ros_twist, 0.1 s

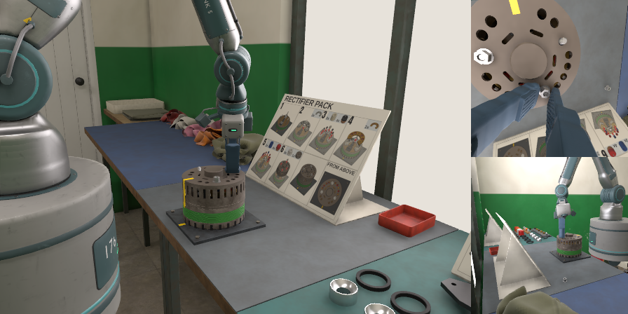R 415 243 131, 2 26 -97, 9 96 26, 17. Camera 328 -632 399, 10 96 -27, 99 -11 0

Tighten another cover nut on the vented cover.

twist: {linear: {x: -0.006, y: 0.001, z: -0.002}, angular: {x: -0.01, y: 0.00, z: 0.69}}
gripper: {position: 0.017}
